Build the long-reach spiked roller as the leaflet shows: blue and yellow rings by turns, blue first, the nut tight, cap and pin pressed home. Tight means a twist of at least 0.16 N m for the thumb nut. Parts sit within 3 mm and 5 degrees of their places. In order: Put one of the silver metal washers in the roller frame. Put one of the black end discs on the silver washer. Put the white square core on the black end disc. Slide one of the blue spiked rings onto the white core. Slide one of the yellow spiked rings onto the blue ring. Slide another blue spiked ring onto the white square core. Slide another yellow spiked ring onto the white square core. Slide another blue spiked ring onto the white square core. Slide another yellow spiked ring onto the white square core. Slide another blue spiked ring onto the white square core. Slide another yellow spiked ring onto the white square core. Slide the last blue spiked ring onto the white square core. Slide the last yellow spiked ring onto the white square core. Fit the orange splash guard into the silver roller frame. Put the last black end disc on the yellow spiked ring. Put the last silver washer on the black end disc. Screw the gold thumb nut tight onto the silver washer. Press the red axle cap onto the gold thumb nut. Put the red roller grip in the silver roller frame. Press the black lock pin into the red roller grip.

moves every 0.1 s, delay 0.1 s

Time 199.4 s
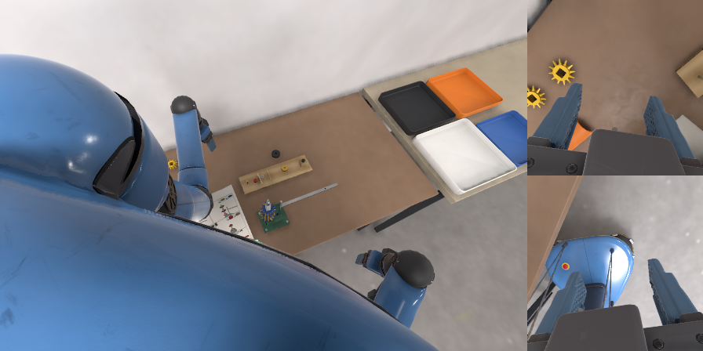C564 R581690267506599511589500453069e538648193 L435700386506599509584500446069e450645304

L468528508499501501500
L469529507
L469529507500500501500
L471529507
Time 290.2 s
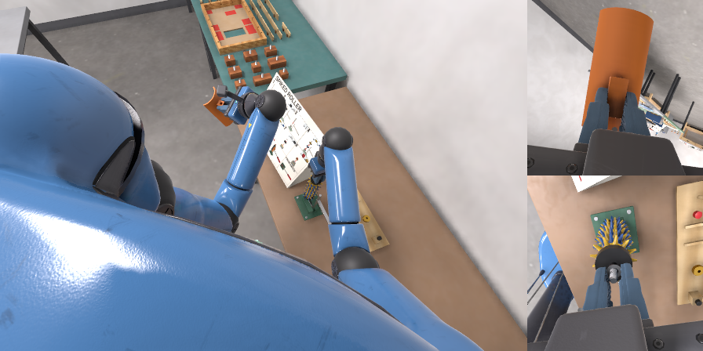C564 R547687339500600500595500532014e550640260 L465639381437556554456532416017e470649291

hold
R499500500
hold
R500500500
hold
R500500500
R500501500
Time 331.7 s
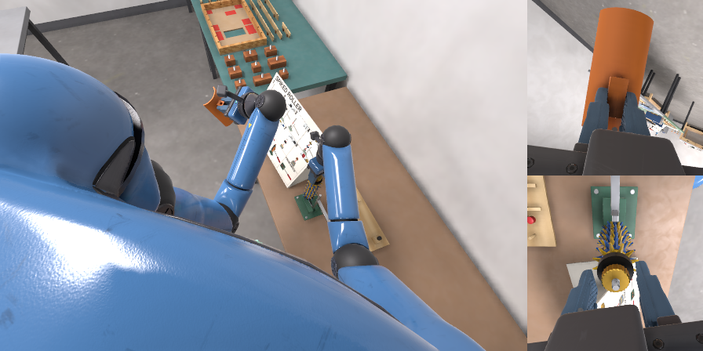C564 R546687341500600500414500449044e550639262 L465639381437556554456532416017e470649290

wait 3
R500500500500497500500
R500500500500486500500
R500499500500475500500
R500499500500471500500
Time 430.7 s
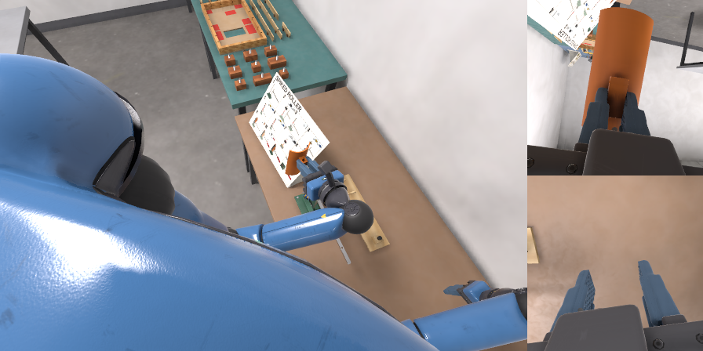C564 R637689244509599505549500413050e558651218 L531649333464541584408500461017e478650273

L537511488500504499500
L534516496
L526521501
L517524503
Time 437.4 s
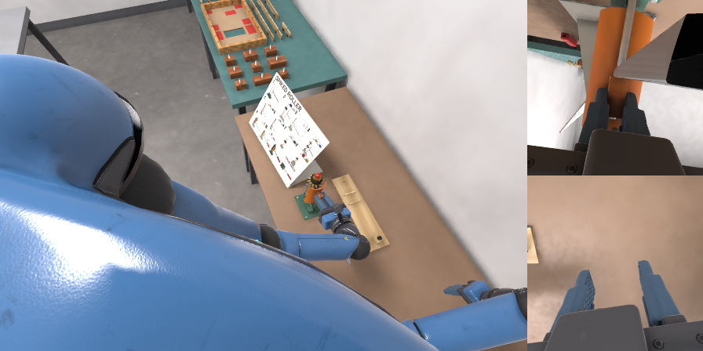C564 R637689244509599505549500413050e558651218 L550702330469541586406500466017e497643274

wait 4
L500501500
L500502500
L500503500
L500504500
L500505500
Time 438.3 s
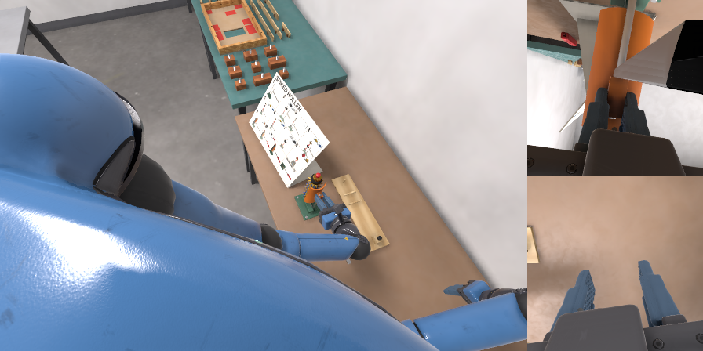C564 R637689244509599505549500413050e558651218 L550702330469540586406500466017e498643274

L499506500
L500500501499500500500
hold
hold
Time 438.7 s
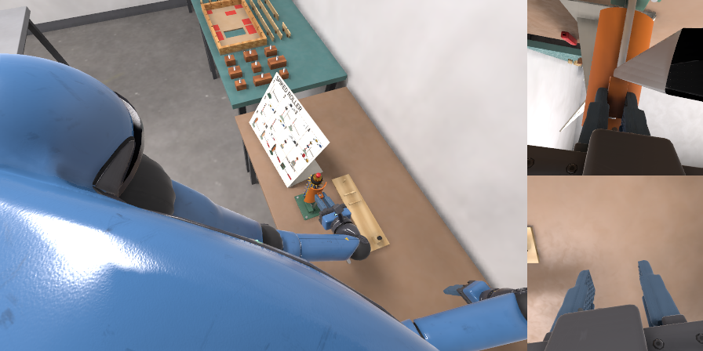C564 R637689244509599505549500413050e558651218 L550702330469540586406500466017e497643274

hold
hold
hold
L500501500499500500527
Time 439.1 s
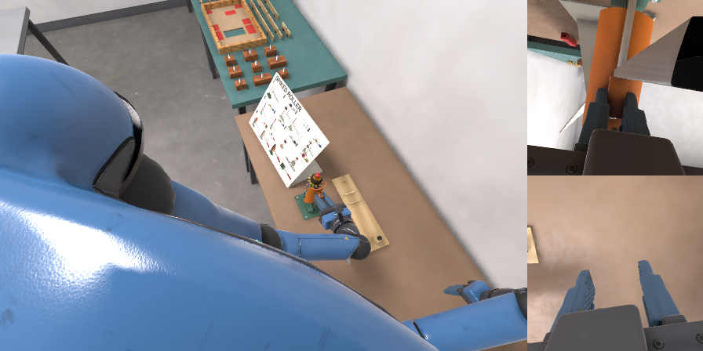C564 R637689244509599505549500413050e558651218 L550702330469540586406500466017e497643274

hold
hold
hold
L500499500
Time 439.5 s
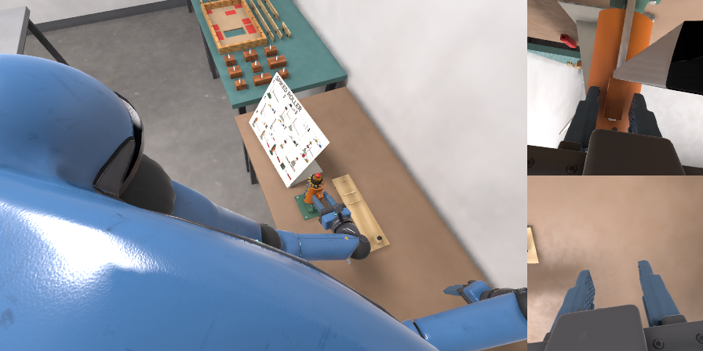C564 R637689244509599505549500413050e558651218 L550703330469541586406500466044e497643274

hold
hold
hold
L500488499
L500475499
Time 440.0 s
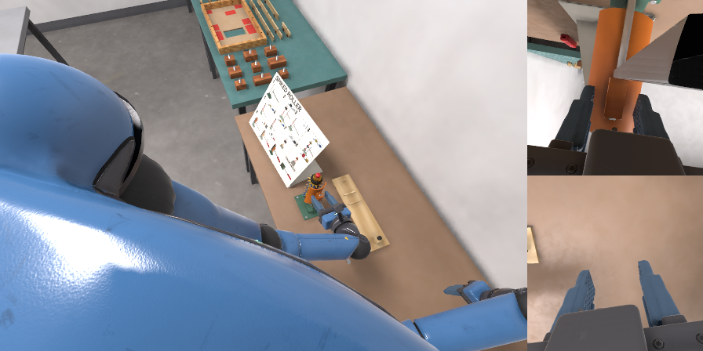C564 R637689244509599505549500413050e558651218 L550702330469541586406500466044e496644274

L499465499
L498459500500499499500
L496465503499496495500
L495476507498493492500
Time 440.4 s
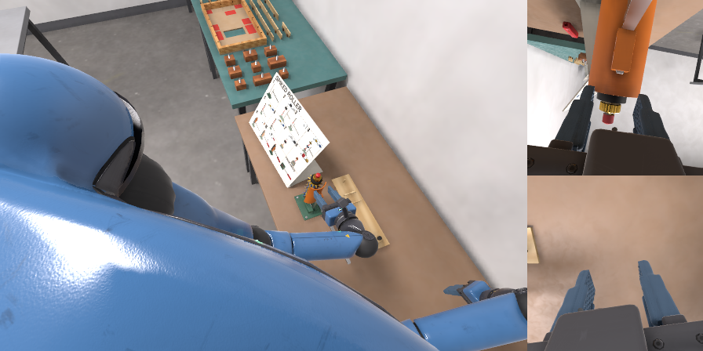C564 R637689244509599505549500413050e558651218 L550686330469542585406502465044e490646274

L493483510498491490500
L492486511497489488500
L491488511497489487500
L491488510497489486500
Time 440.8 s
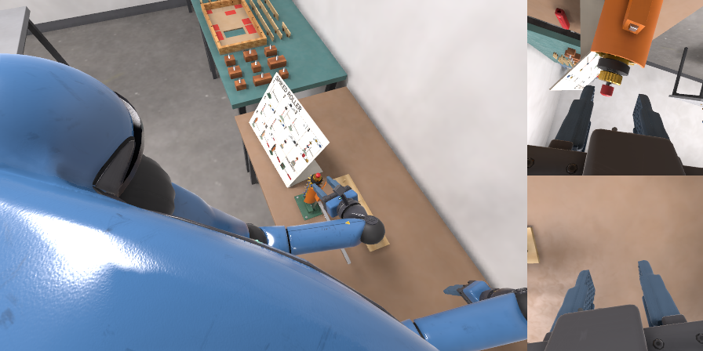C564 R637689244509599505549500413050e558651218 L547679334465552578414515452044e488647276

L491488509497489487500
L491489510497489487500
L492494509497488487500
L493498508497488488500
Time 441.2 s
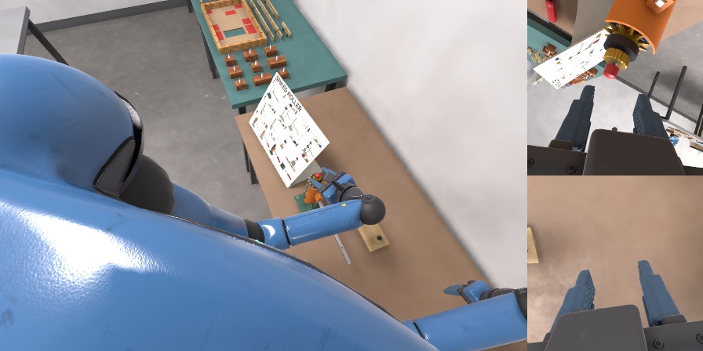C564 R637689244509599505549500413050e558651218 L543674339465563569428529437044e487647279

L493500508497488488500
L493500508498488487500
L493501507498488487500
L492501507498489488500
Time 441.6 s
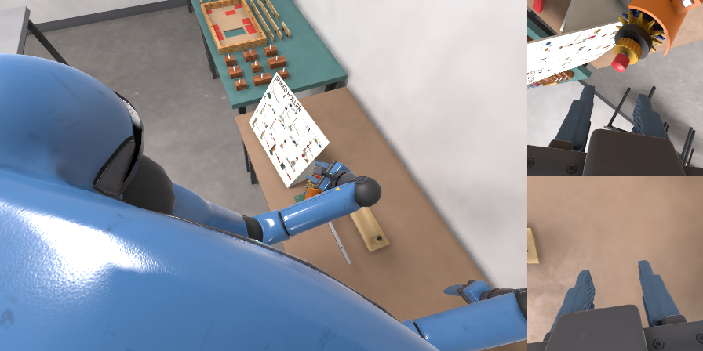C564 R637689244509599505549500413050e558651218 L540674342466572560448539424044e486647281

L493500508498489488500
L494500508497488487500
L494499507497488488500
L494499507498488488500
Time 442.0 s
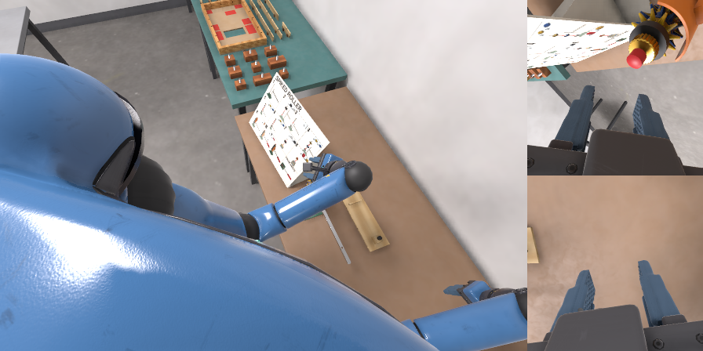C564 R637689244509599505549500413050e558651218 L537674345471581551471543415044e484647283

L494498507498487488500
L494498506498487488500
L495498506498488488500
L494498506498488488500
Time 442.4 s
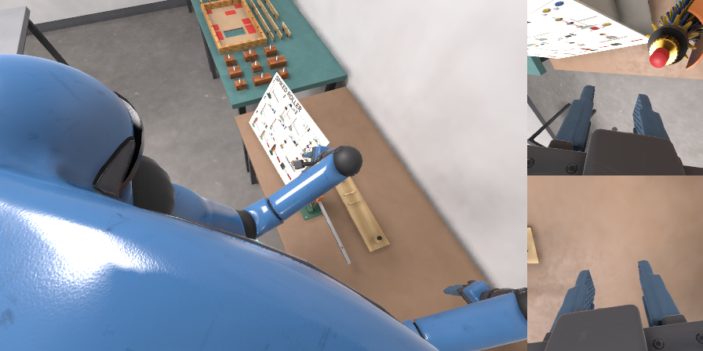C564 R637689244509599505549500413050e558651218 L534674348477587543496544410044e482648285

L494497506498488488500
L494496506498487488500
L494496506497487489500
L494495506497488489500
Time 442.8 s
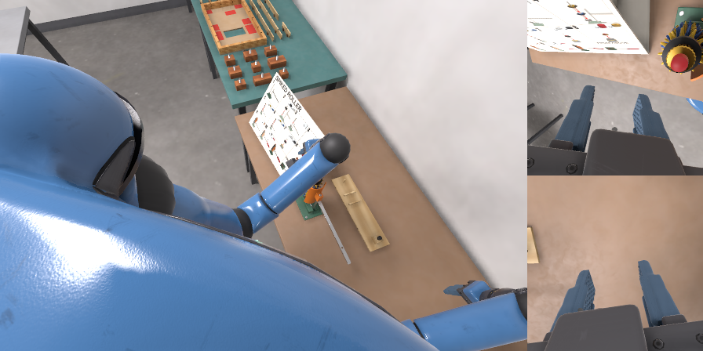C564 R637689244509599505549500413050e558651218 L532672351486592537522539411044e479648286

L494494505498488488500
L494494505498487488500
L494494506498487488500
L493493506498487489500
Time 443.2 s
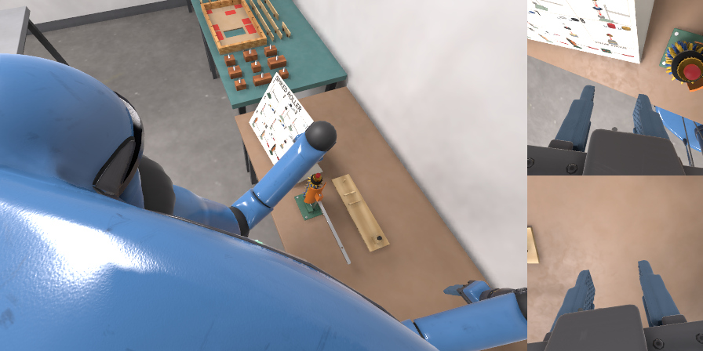C564 R637689244509599505549500413050e558651218 L529670354497595532545530416044e476648287

L493490505497488489500
L493488505497488488500
L493487505497487488500
L493486504497487489500
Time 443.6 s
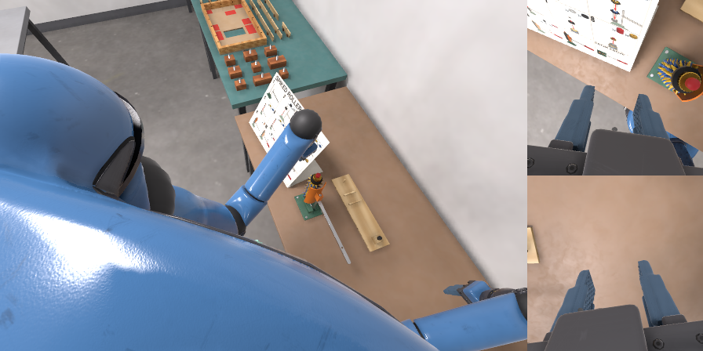C564 R637689244509599505549500413050e558651218 L526665356509596528565516426044e474649288

L493487504498489490500
L494489503498490490500
L495491502498492492500
L496493502499494495500
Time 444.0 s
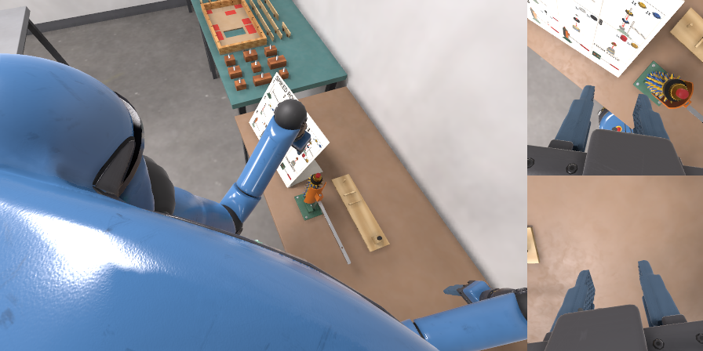C564 R637689244509599505549500413050e558651218 L523660358519594527578502438044e472649289

hold
L500499501
hold
hold
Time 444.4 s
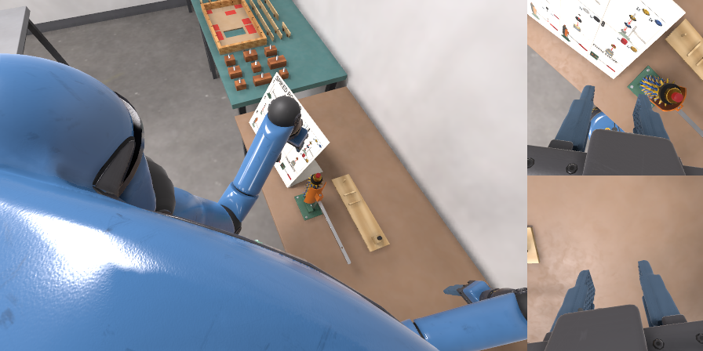C564 R637689244509599505549500413050e558651218 L522659358521594527581499441044e472649289

hold
B500501497
B500504490
B500507483
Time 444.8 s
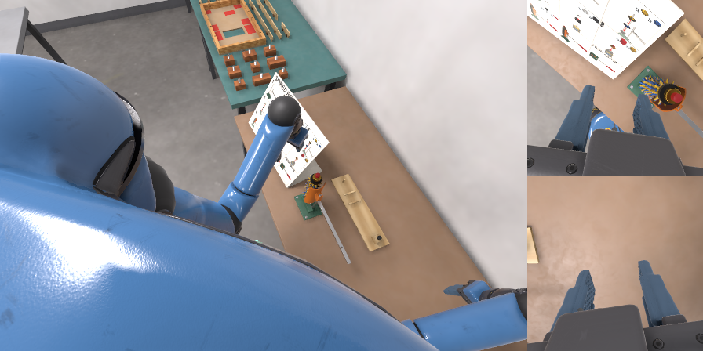C564 R637689244509599505549500413050e558651218 L522659358520594527581500441044e471649289

B500510477
B500512470
B501515463
B501517458
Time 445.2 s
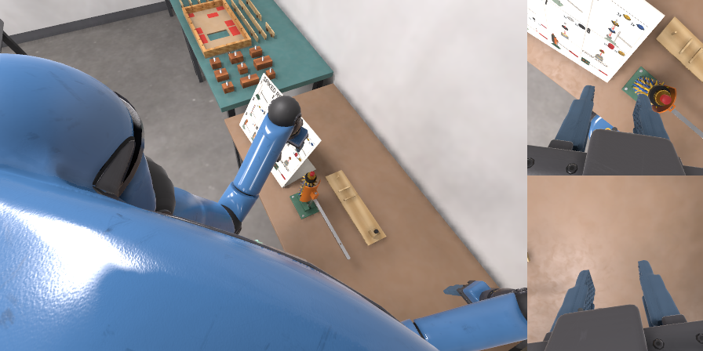C564 R637689244509599505549500413050e558651218 L522659358521594527581500441044e472649289

B501519452
B501521446
B501523441
B501525436
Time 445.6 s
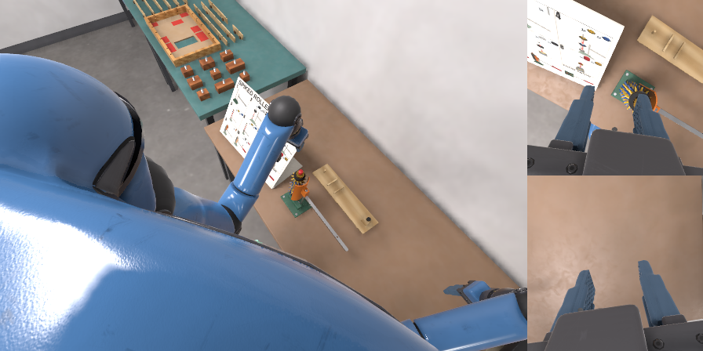C564 R637689244509599505549500413050e558651218 L522659358520594527581500441044e471649289

B502527432
B502529429
B502530425
B502531422
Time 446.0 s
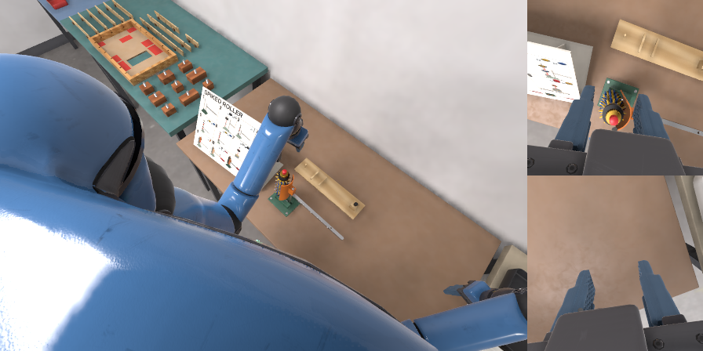C564 R637689244509599505549500413050e558651218 L522659358520594527581500441044e472649289

B503532421
B503532420
B503532418
B502532417
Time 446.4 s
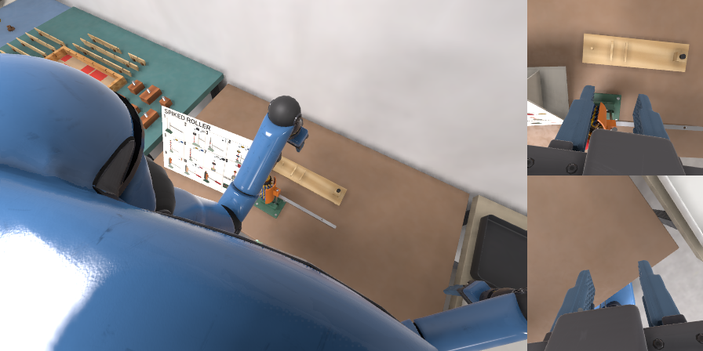C564 R637689244509599505549500413050e558651218 L522659358520594527581500441044e472649289

B502533418
B503532419
B503531420
B502531422
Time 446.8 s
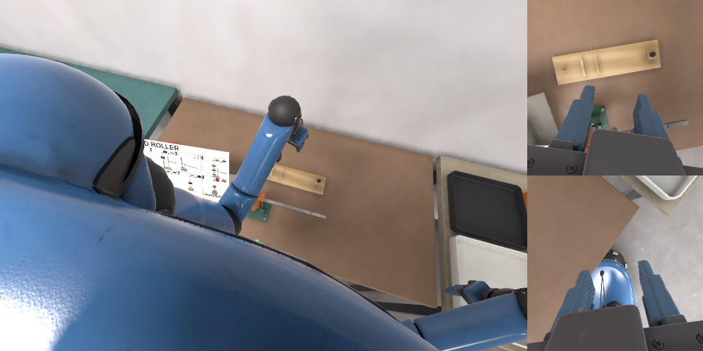C564 R637689244509599505549500413050e558651218 L523659358521594527581500441044e472649289

B502530425
B502529428
B502527432
B502525435
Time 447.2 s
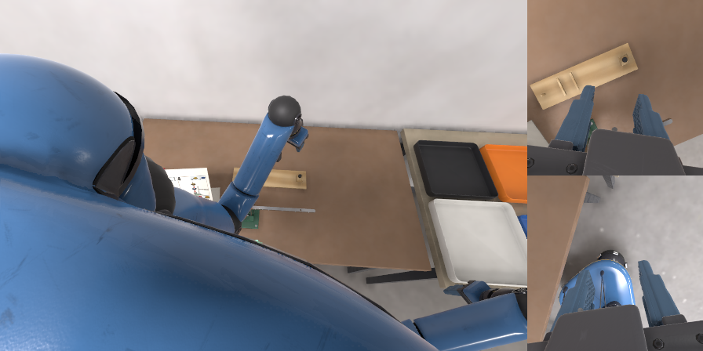C564 R637689244509599505549500413050e558651218 L522659358520594527581500441044e472649289

B501523440
B501522445
B501520450
B501517457
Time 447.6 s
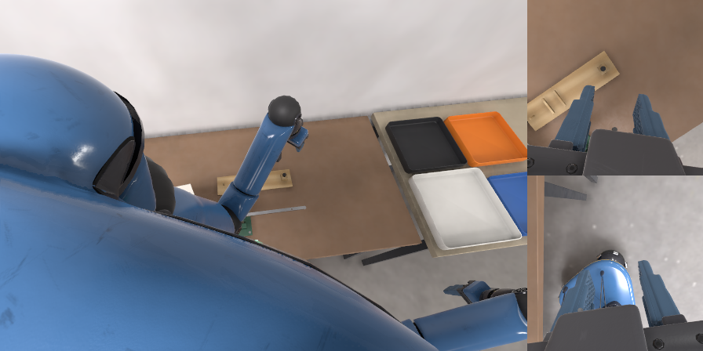C564 R637689244509599505549500413050e558651218 L522659358520594527581500441044e472649289

B500515463
B500513469
B500510475
B500507482
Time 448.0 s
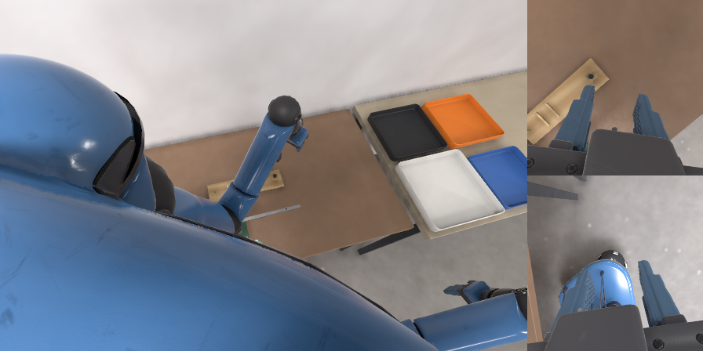C564 R637689244509599505549500413050e558651218 L523659358521594527581500441044e472649289

B500504489
hold
hold
hold
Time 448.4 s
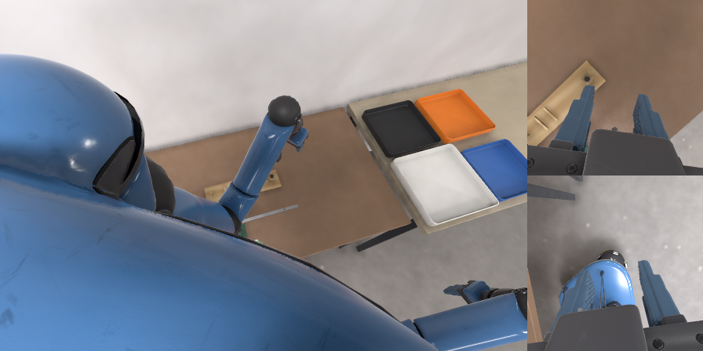C564 R637689244509599505549500413050e558651218 L522659358520594527581500441044e472649289

hold
hold
L490503507499496500500
L480506515498491500500
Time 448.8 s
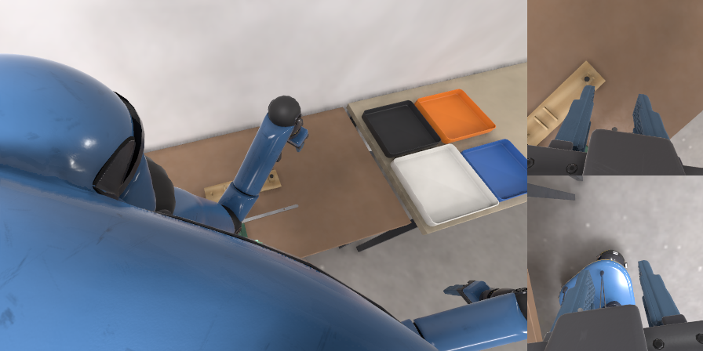C564 R637689244509599505549500413050e558651218 L521659359520594527582499443044e471649289

L472508521498487500500
L466510525498484500500
L463511527497483499500
L463511527497484499504
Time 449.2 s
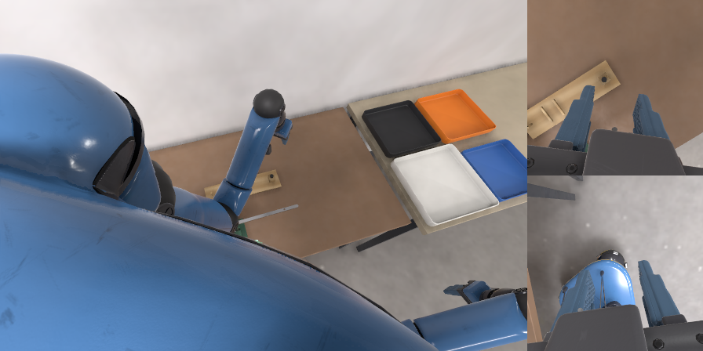C564 R637689244509599505549500413050e558651218 L507664370515595527593496463044e469649292

L462511527498484500500
L462511526498483500500
L462511524497483500500
L461511522497483500500
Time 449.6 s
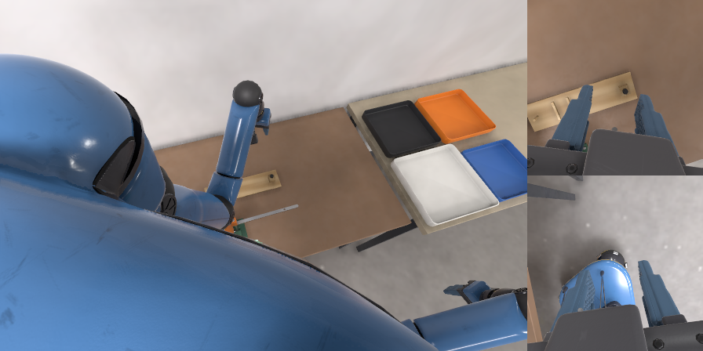C564 R637689244509599505549500413050e558651218 L490669382509596526599494488048e466647297

L458510518498483500497
L455510513498483500500
L454510509498483499500
L453510507498484499507
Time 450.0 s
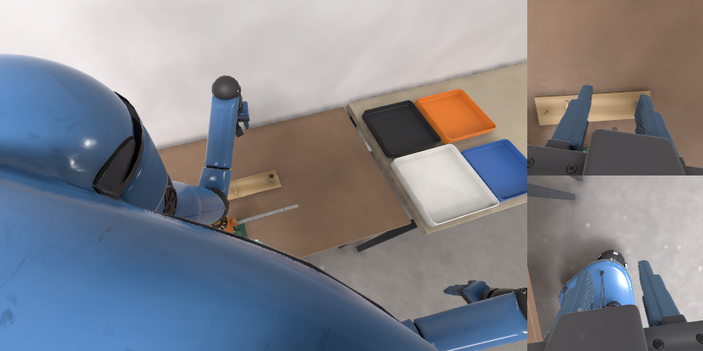C564 R637689244509599505549500413050e558651218 L470674388503597523599493514048e461647300

L453510507497484500500
L453510508497483500500
L453510508498483499500
L453511506498484499500
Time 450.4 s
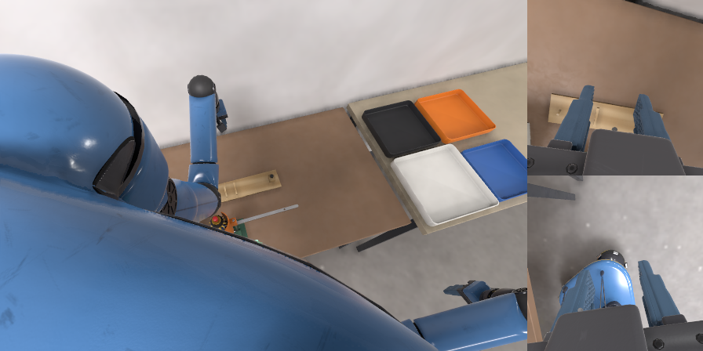C564 R637689244509599505549500413050e558651218 L449679391500598519592493539045e456645304

L452511503498483500500
L452511498498483500500
L453510492498484499500
L453509488498484499500
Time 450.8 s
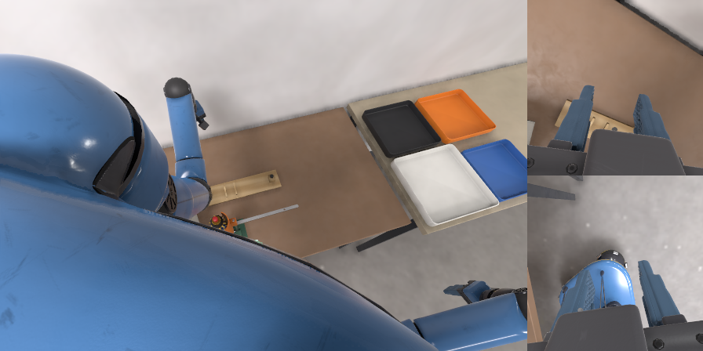C564 R637689244509599505549500413050e558651218 L427684390497599515579493561045e449644306

L453509486498483499500
L454510485498483499500
L453510485498484499500
L453510485498484499500
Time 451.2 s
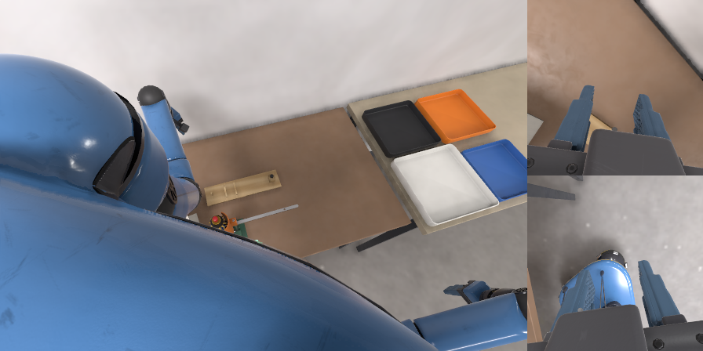C564 R637689244509599505549500413050e558651218 L406688384496599511560494580045e442643306

L453510485498483499500
L454511483498483499500
L458510478498484499500
L461509473499484499500
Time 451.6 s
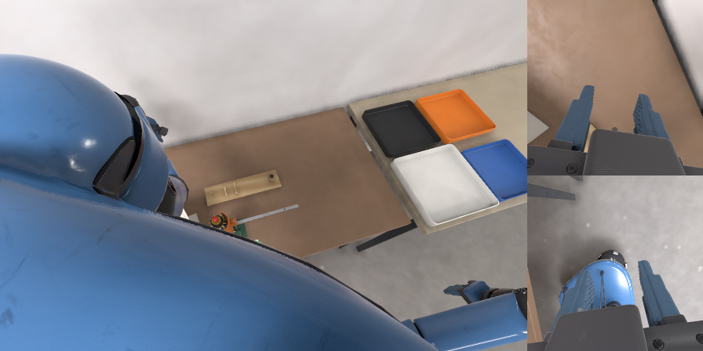C564 R637689244509599505549500413050e558651218 L386693376496600507538495593045e434641306

L463509469499484499500
L464509467498484498500
L464509466498484498500
L464509466498484499500
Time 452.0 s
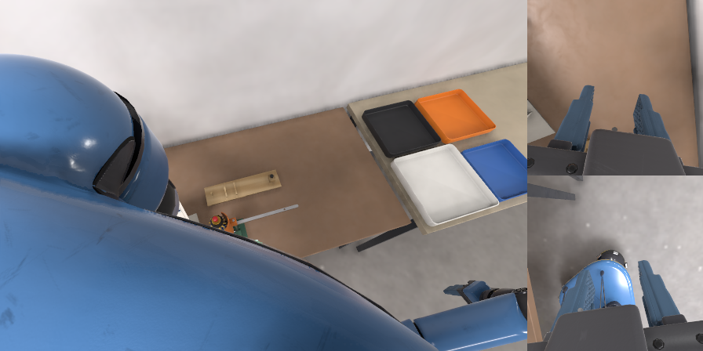C564 R637689244509599505549500413050e558651218 L370697361498600504513497599045e427640302

L465510466498483499500
L466511466498484499500
L467512467499485499500
L470515467499485499500
